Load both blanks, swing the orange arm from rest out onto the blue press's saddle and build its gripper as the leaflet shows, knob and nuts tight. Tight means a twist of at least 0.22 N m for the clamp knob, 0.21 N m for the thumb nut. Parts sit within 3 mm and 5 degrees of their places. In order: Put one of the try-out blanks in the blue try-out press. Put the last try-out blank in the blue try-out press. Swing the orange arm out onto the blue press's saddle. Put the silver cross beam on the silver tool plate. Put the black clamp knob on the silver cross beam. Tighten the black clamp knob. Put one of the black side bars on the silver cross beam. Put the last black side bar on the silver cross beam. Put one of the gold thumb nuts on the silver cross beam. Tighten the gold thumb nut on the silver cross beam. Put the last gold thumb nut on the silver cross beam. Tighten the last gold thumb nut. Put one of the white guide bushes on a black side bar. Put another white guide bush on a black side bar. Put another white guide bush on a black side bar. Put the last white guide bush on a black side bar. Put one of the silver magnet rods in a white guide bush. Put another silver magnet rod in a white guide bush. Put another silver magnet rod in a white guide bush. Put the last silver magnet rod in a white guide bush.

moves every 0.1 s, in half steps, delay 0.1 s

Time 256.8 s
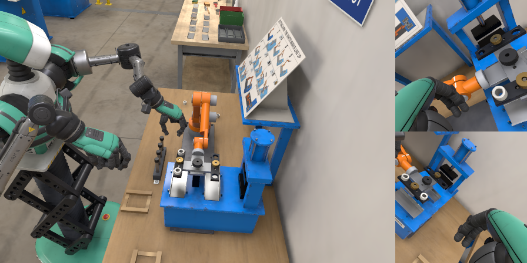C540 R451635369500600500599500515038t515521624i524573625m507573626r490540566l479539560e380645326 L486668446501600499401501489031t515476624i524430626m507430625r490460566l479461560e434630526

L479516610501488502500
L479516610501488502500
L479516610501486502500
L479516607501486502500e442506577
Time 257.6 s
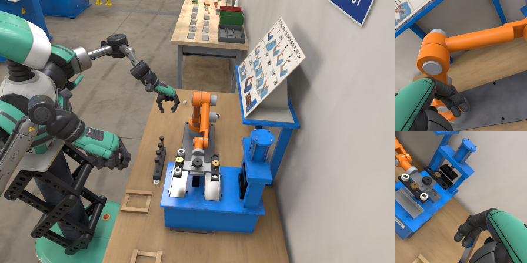C540 R451635369500600500599500515038t515521624i524573625m507573626r490540566l479539560e380645326 L478675493500600500404500471031t515476624i524430626m507430625r490460566l479461560e412634561

L495504531501496502500
L499500508500498500500
hold
hold
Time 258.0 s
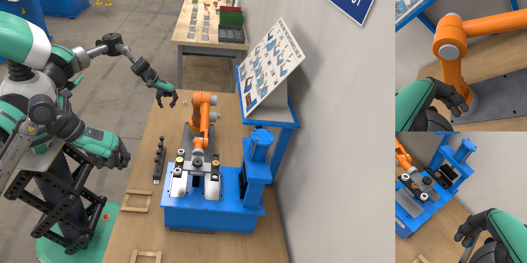C540 R451635369500600500599500514038t515521624i524573625m507573626r490540566l479539560e380645326 L476676501500600500405500468031t515476624i524430626m507430625r490460566l479461560e406635566

L500500500
B504506500
B510516500
B517527500
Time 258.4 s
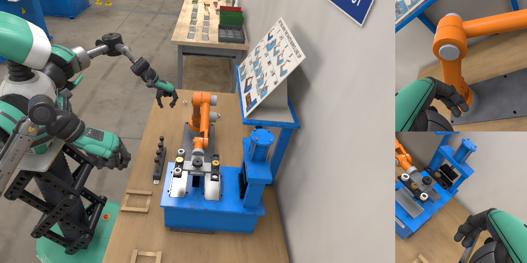C540 R451635369500600500599500515038t515521624i524573625m507573626r490540566l479539560e380645326 L476675501500600500405500468031t515476624i524430626m507430625r490460566l479461560e407635567

B524536501
B529543501
B532549500
B534552500
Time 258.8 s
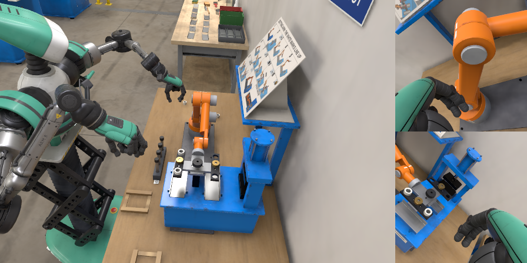C540 R462635384500600500599500515038t515521624i524573625m507573626r490540566l479539560e391645341 L487676516500600500405500468031t515476624i524430626m507430625r490460566l479461560e417635581

B534552501
B532549501
B529544500
B525537500
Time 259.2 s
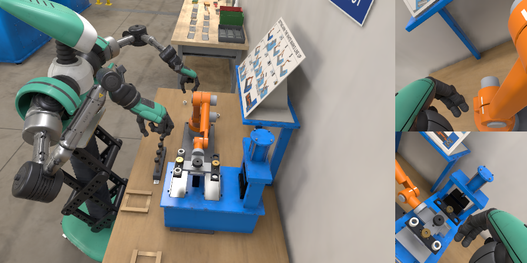C540 R478635406500600500599500515038t515521624i524573625m507573626r490540566l479539560e407645362 L503676538500600500405500468031t515476624i524430626m507430625r490460566l479461560e433635602

B519529500
B512518500
hold
hold
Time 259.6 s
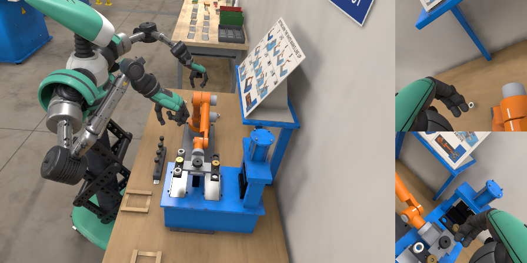C540 R488635419500600500599500515038t515521624i524573625m507573626r490540566l479539560e416645374 L512676550500600499405499468031t515476624i524430626m507430625r490460566l479461560e442635615

L495498494i500501500
L515524514
L540554538
L552572551
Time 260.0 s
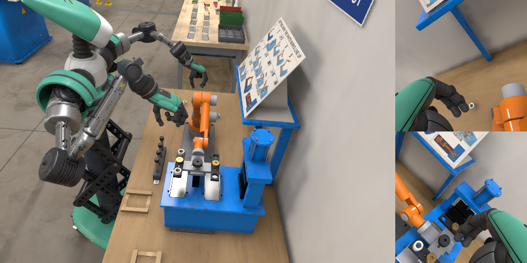C540 R487635417500600500599500515038t515521624i524573625m507573626r490540566l479539560e416645374 L513677551500600500405500468031t515476624i524431626m507430625r490460566l479461560e441636615

L555576551
L553576548
L552576547502498499500
L554576550
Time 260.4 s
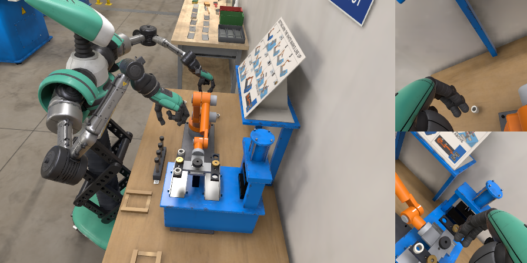C540 R487635419500600500599500515038t515521624i524573625m507573626r490540566l479539560e416645374 L525694562499600500405499468031t515476624i524431626m507430625r490460566l479461560e441641615

L555578551e513518488
L556580553500500497500e517518485
L557578550e525520479
L556580549
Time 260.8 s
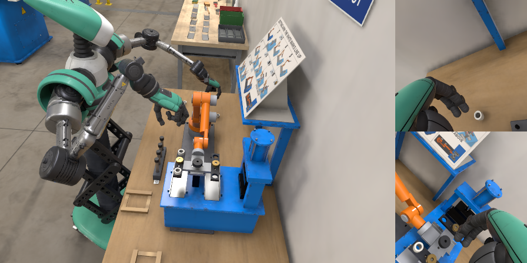C540 R487635418500600500599500515038t515521624i524573625m507573626r490540566l479539560e416644374 L537711573499600500406499467031t515476624i524431626m507430625r490460566l479461560e444645612

L552576547
L535568534
L517556517
L506534505
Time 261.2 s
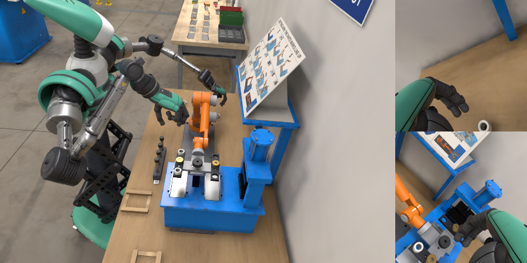C540 R487635418500600500599500515038t515521624i524573625m507573626r490540566l479539560e416645374 L547727582499600500406499467031t515476624i524431626m507430625r490460566l479461560e450651607

hold
hold
L500498500
L500502500
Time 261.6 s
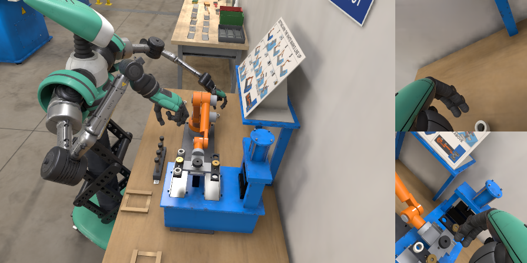C540 R487635418500600500599500515038t515521624i524573625m507573626r490540566l479539560e416645374 L548731583500600500406500467031t515476624i524431626m507430625r490460566l479461560e450653605

L503522500500498500500
L504544502
L504554502
L504552502
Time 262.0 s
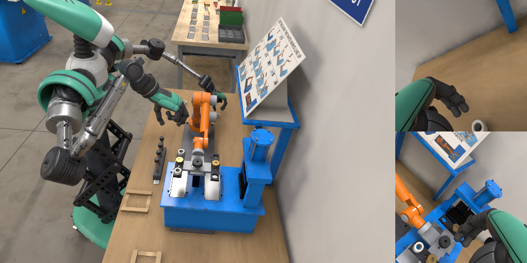C540 R487635418500600500599500515038t515521624i524573625m507573626r490540566l479539560e416645374 L549736583500600500406500466031t515476624i524431626m507430625r490460566l479461560e452655604

L502542499
L499530498
L498514501e501502494
Le503496498
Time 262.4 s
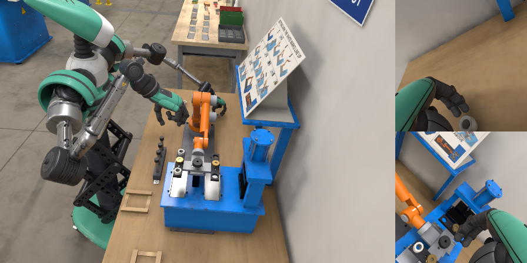C540 R487635418500600500599500515038t515521624i524573625m507573626r490540566l479539560e416645374 L549746583500600500406500466031t515476624i524431626m507430625r490460566l479461560e453660600

hold
L500500500
hold
hold
hold
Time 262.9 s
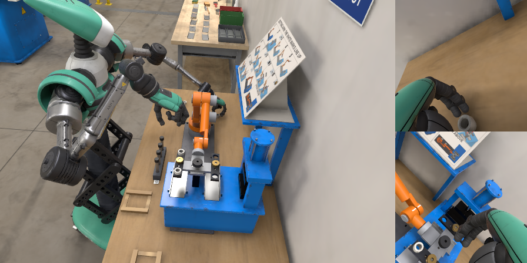C540 R487635418500600500599500515038t515521624i524573625m507573626r490540566l479539560e416645374 L549746583500600500406500466031t515476624i524431626m507430625r490460566l479461560e453659600

L501500502
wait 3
L499500498t500494500i500506500m500506500
L498502497t500489500i500512500m500511500
Lt500498500i500502500m499501500
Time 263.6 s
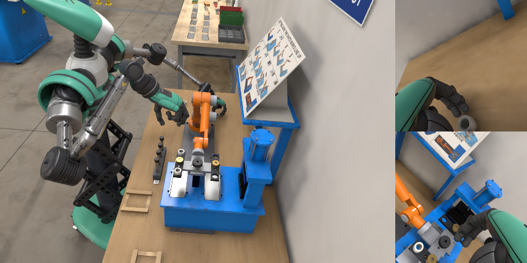C540 R487635418500600500599500515038t515521624i524573625m507573626r490540566l479539560e416645374 L549746583500600500406500466029t515475624i524432626m507431625r490460566l479461560e454660599

Lt501492498i499504499m499502499r500500499l500500499
Lt502484495i499506497m499505497r500500497l501500497
Lt502483495i499509497m500507497
L500496500t502488496i499508497m500505498r500500497
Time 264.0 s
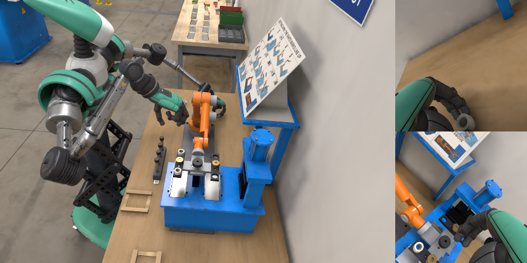C540 R487635418500600500599500515038t515521624i524573625m507573626r490540566l479539560e416645374 L549747583500600500406500466019t515469624i524436626m506436625r490460565l479461559e454660599

L500486500t502487496i498509497m500506498r500500497l501500497
L497458500
L494432495r500500497
L482414486t502485496m500506498r500500497l500500498
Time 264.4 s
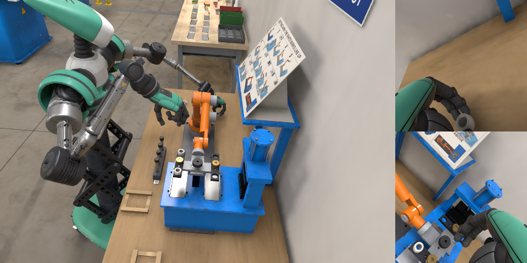C540 R487635418500600500599500515038t515521624i524573625m507573626r490540566l479539560e416645374 L549743583500600500406500466018t515469624i524436625m506437625r490460561l479461555e453658601

L469408475t502483495i499510497m500507498l500500498e474456539
L460406470t502481494i499511497m500508497r500499498e474454536
L458408466500502500500l500499498
L458408466r500499499
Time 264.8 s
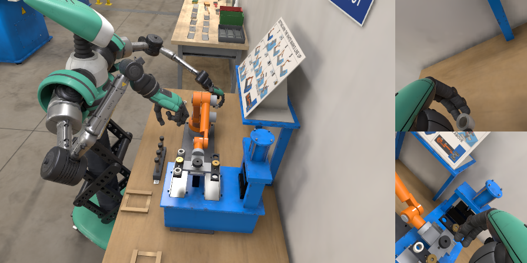C540 R487635418500600500599500515038t515521624i524573625m507573626r490540566l479539560e416645374 L543724578501600500406501466017t515469624i524437625m506437625r490460558l479461553e447649609

L458410466
L458408466r499499499l500499499
L458408466
L458408466
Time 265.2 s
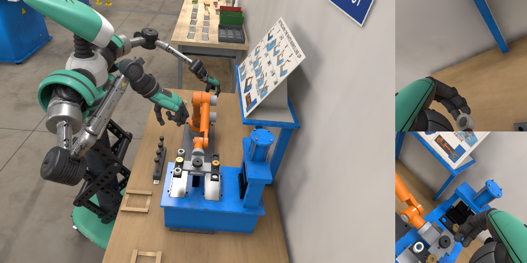C540 R487635418500600500599500515038t515521624i524573625m507573626r490540566l479539560e416645374 L534704571502600501406502467017t515469624i525437625m506437625r490459557l479460551e442643615

L460408465500502503500r500499499l500499500
L460408465e495470504
L458408466e497468502
L458406466
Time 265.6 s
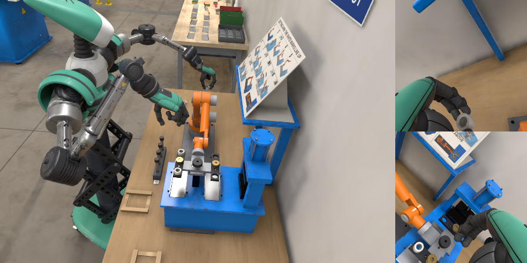C540 R487635418500600500599500515038t515521624i524573625m507573626r490540566l479539560e416645374 L525684564501600501405501467017t515469624i525437625m506437625r490458556l478458551e439638616

L458408466
L460406465498502501500
L460408465
L458408466500502503500
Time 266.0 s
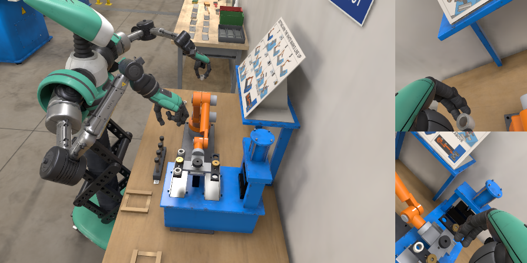C540 R487635418500600500599500515038t515521624i524573625m507573626r490540566l479539560e416644374 L516664557502600500405502468017t515469624i525437625m506437625r490458556l478458551e440632616

L459412468e514462485
L467428472
L477448479
L488472491
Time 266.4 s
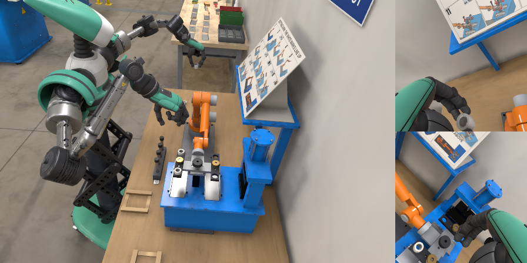C540 R487635418500600500599500515038t515521624i524573625m507573626r490540566l479539560e416645374 L508648551501600500405501468017t515469624i525437625m506437625r490458556l478458551e442625613

L496490498t503482494i497511496r500499500
L500498500
hold
hold
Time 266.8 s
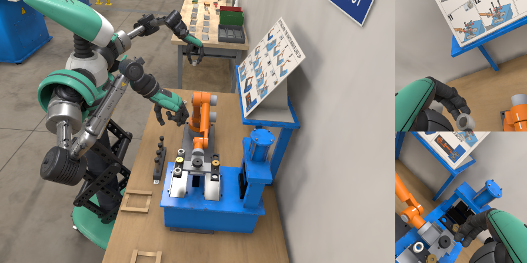C540 R487635418500600500599500515038t515521624i524573625m507573626r490540566l479539560e416645374 L506642549501600500405501468017t515469624i524437625m506437625r490457556l478458551e443624612

B500496500
B500489500
B500480500
B500472500
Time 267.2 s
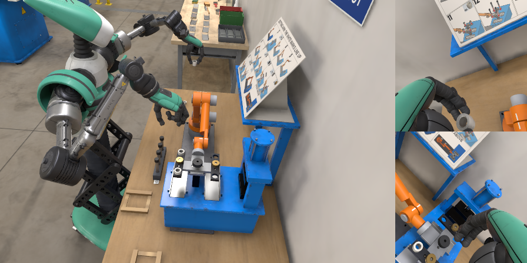C540 R487635417500600500599500515038t515521624i524573625m507573626r490540566l479539560e416645372 L506643548500600500405500469017t515469624i523437625m506437625r490457556l478458551e443624610

B500465500
B500459500
B500453500
B500449500
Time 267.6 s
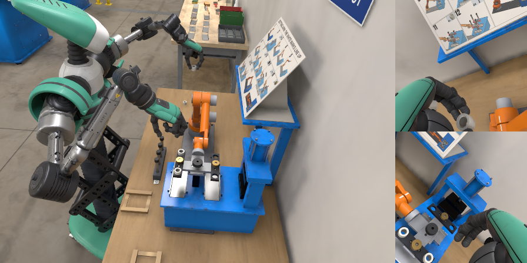C540 R486635402500600500599500515038t515521624i524573625m507573626r490540566l479539560e415645358 L505642533500600500405500469017t515469624i523437625m506437625r490457556l478458551e442624595

B500447500
B499446500
B499445500
B500446500
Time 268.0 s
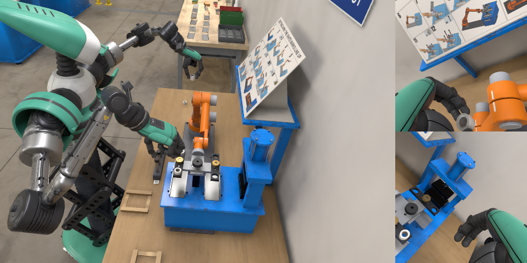C540 R485635379500600500599500515038t515521624i524573625m507573626r490540566l479539560e414645335 L504643510500600500405500469017t515469624i523437625m506437625r490457556l478458551e441624573

B500449500
B499453500
B500458500
B500465500
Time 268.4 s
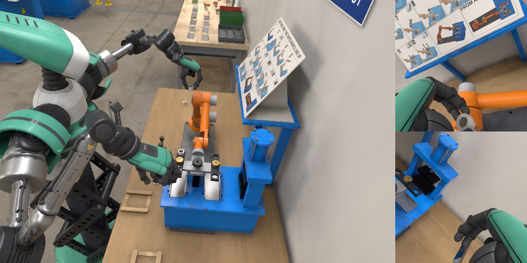C540 R484635356500600500599500515038t515521624i524573625m507573626r490540566l479539560e412645313 L502642487500600500405501469017t515469624i523437625m506437625r490457556l478458551e439624550

B500472500
B500479500
B500487500
hold
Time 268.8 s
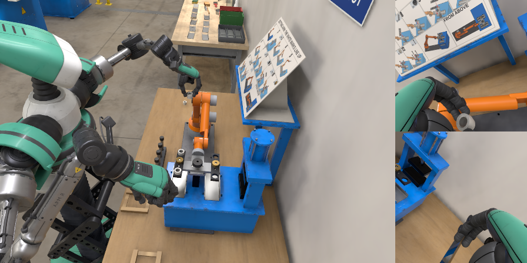C540 R483635343500600500599500515038t515521624i524573625m507573626r490540566l479539560e412645300 L501642474501600501405501469017t515469624i523437625m506437625r490457556l478458551e439624538

hold
hold
hold
hold
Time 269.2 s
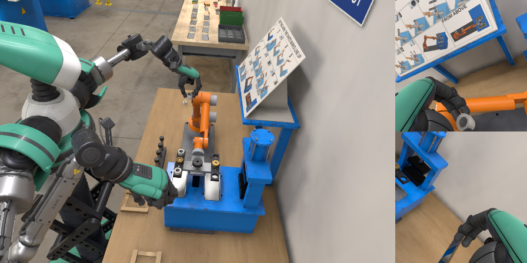C540 R483635343500600500599500515038t515521624i524573625m507573626r490540566l479539560e412645299 L501643474500600500405501469017t515469624i523437625m506437625r490457556l478458551e439624536

hold
hold
hold
hold
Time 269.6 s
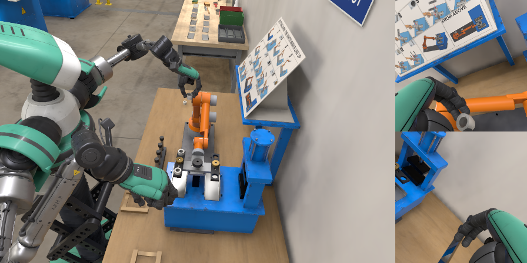C540 R483635342500600500599500515038t515521624i524573625m507573626r490540566l479539560e412645299 L501642473500600500405501469017t515469624i523437625m506437625r490457556l478458551e439624536

hold
L511508467
L523516433500502500500
L532522412
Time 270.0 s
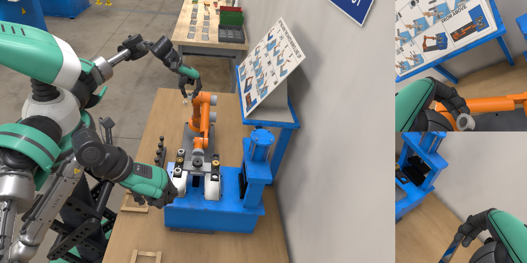C540 R483635343500600500599500515038t515521624i524573625m507573626r490540566l479539560e412645299 L502643471500600500405500469017t515469624i523437625m506437625r490457556l478458551e441624535

L535524405500502500500
L535526405500504500500e555492430
L533524406e550492426
L533524406499502498500e546496421
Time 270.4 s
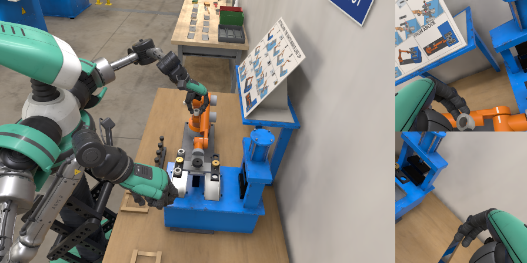C540 R483635342500600500599500515038t515521624i524573625m507573626r490540566l479539560e412645299 L510648451500600500404500471017t515469624i523437625m506437625r490457556l478458551e454622521

L533526404499504498500t501482494i499511497e541500420
L535524402
L533524404499502498500
L535524405499504498500
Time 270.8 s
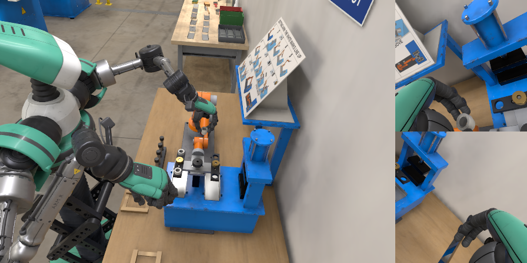C540 R483635343500600500599500515038t515521624i524573625m507573626r490540566l479539560e412645299 L517654430500600500404500473017t515469624i524437625m506437625r490457556l478458551e463622503

L535524405
L533528406499502498500e512506405
L530534413499504498500e505508412
L522540442
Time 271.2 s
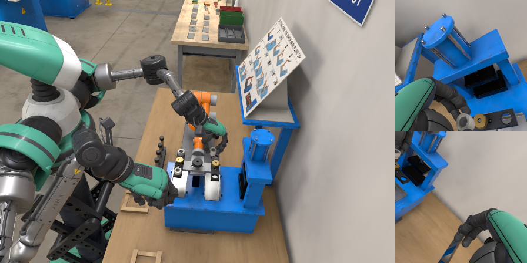C540 R483635343500600500599500515038t515521624i524573625m507573626r490540566l479539560e412645299 L524660410499600500403499475017t514469624i524437626m506437625r490457556l478458551e468624482

L510542473
L505526494
L501510502
hold
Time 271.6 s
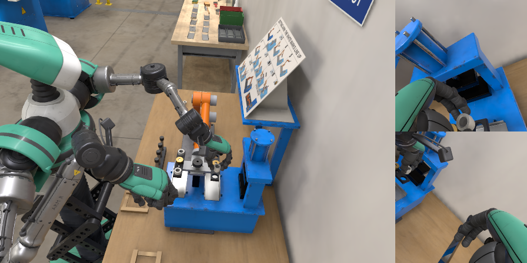C540 R483635342500600500599500515038t515521624i524573625m507573626r490540566l479539560e412645299 L527668401500600500403500476017t514469624i524437626m506437625r490457556l478458551e468627474

hold
hold
Lt503482494m499509496
L500498500
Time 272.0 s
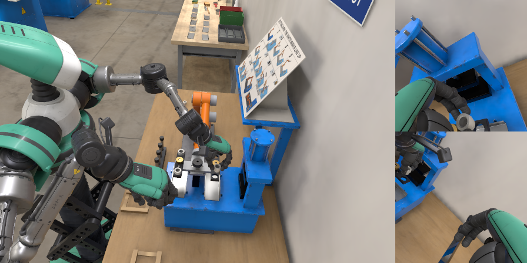C540 R483635342500600500599500515038t515521624i524573625m507573626r490540566l479539560e412645299 L527668401500600500403500476017t514469624i524437626m506437625r490457556l478458551e468627474

L499498498
hold
hold
hold
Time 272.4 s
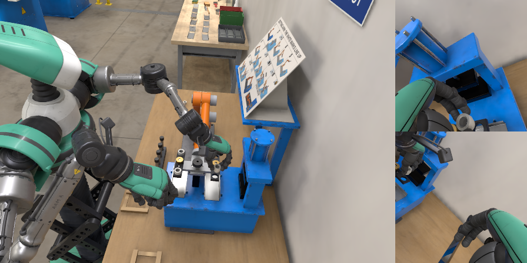C540 R483635342500600500599500515038t515521624i524573625m507573626r490540566l479539560e412645299 L527668401500600500403500476017t515469624i524437626m505437624r490457556l478458551e468627474

L495520496
L491536494501500502500
L493532498
L501516502
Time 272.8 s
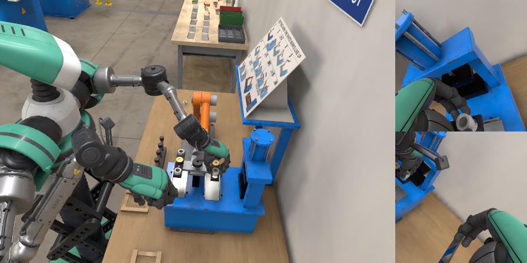C540 R483635342500600500599500515038t515521624i524573625m507573626r490540566l479539560e412645299 L526672400499600500403499476017t515469624i524437626m505437624r490457556l478458551e468629473

L505508506
L502508506
L500514503
L499516498m501507497
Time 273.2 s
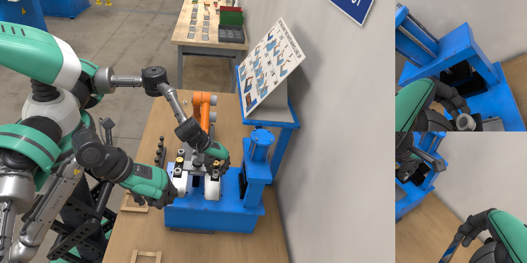C540 R483635342500600500599500515038t515521624i524573625m507573626r490540566l479539560e412645299 L527675401499600500403499476017t515469624i524437626m505438624r490457556l478458551e469631474

L499514498
hold
hold
hold
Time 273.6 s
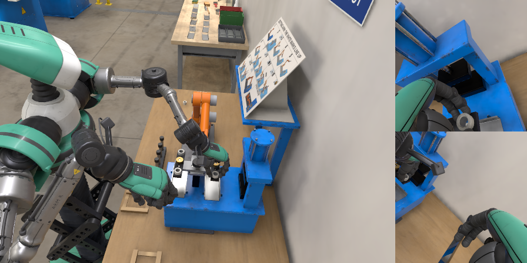C540 R483635343500600500599500515038t515521624i524573625m507573626r490540566l479539560e412645299 L527676401500600500403500476017t516469624i525437626m506438624r490457556l478458551e469632474

L500502500t501486496i498509497m500505499
L500500500t500495499i499503499m500502500
Lt500501500i500499500m500499500
Lt500501500i500499500
Lt500501500i500498500m500498500
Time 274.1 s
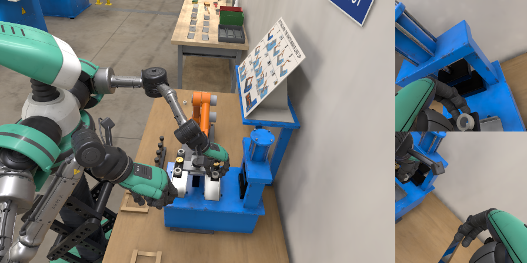C540 R483635342500600500599500515038t515521624i524573625m507573626r490540566l479539560e412645299 L527676401500600500403500476019t516471624i525436626m506438624r490457556l478458551e469632474

Lt500502500i500498500m500497500
L498496501t500504500i500494500m500494501r500501501l500501501
L500488500t500504500i500495500m500492501r500500503l500500503
L500460500i499497500r500502506l501502505e498476497
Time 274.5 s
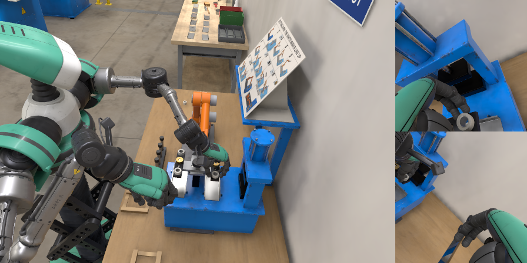C540 R483635342500600500599500515038t515521624i524573625m507573626r490540566l479539560e412645299 L526676401499600500403499476025t515473625i525433626m506434624r490457556l478458551e469632474

L496436505i499500500m500499501r500501503l500501503e497464500
L482434533r500503504l501502505
L465448563r500501505
L454462586500498500500l501501503
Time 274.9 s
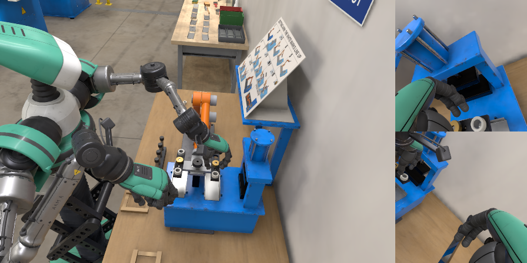C540 R483635342500600500599500515038t515521624i524573625m507573626r490540566l479539560e412645299 L525666403499600500403500476031t515476624i524430626m506430625r490459561l478460556e468626477

L449478597r500500502l500500502
L448486598r500500501e479494600
L447488596501498502500e471494599
L447488596e465502595
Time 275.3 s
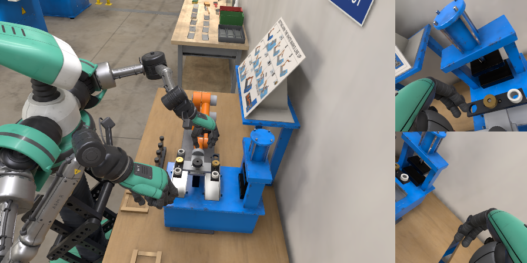C540 R483635343500600500599500515038t515521624i524573625m507573626r490540566l479539560e412645299 L515660423500600500403500475031t515476624i524430626m506430625r490460566l479461559e465624498

L447490596e459508592
L448486598501498502500e449502592
L446488599e440504591
L447486596500498503500
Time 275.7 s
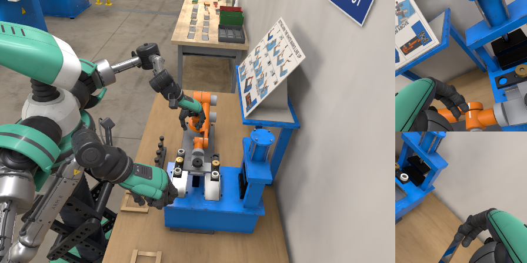C540 R483635342500600500599500515038t515521624i524573625m507573626r490540566l479539560e412645299 L503657443501600500403501474031t515476624i524430626m506430625r490460566l478461560e456625519

L449488592
L457492576501498502500
L469494555
L484496529
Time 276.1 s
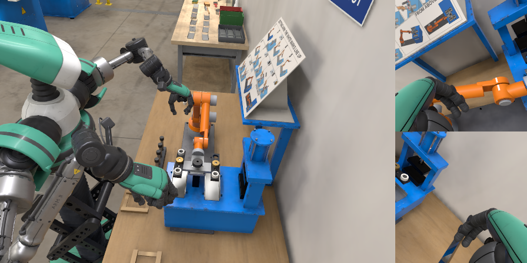C540 R483635343500600500599500515038t515521624i524573625m507573626r490540566l479539560e412645299 L492655463500600500404500473031t515476624i524430626m506430625r490460566l478461560e441627535

hold
hold
hold
hold
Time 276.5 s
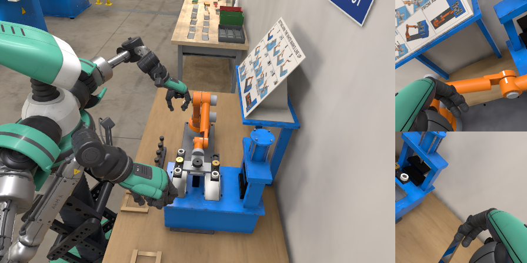C540 R483635342500600500599500515038t515521624i524573625m507573626r490540566l479539560e412645299 L490654466500600500404500473031t515476624i524430626m506430625r490460566l478461560e438628538

L500498503 B499503500
B497510500
B495517500
B493523500
